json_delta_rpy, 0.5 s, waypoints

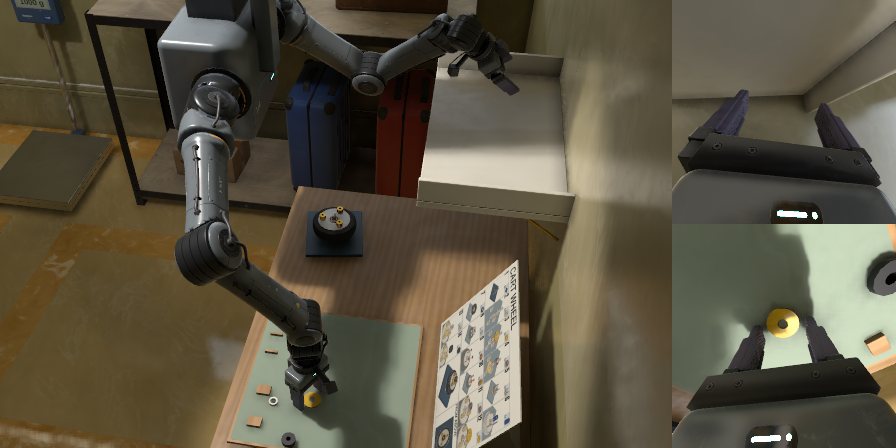R 276 -495 20, 0 0 -100, -52 -85 0, 58. L 662 243 462, 59 38 -71, -22 92 31, 94. Base. Camera 529 -1406 1459, -14 71 -69, 98 18 -2

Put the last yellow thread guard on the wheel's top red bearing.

{"right": {"position": {"x": 0.0, "y": -0.3, "z": 0.1}, "rotation": {"roll": -0.1, "pitch": -0.1, "yaw": -0.1}, "grip": 0.33}, "left": {"position": {"x": 0.1, "y": 0.1, "z": 0.0}}, "base": {"forward": 0.0, "left": 0.1, "turn_left": 0.0}}
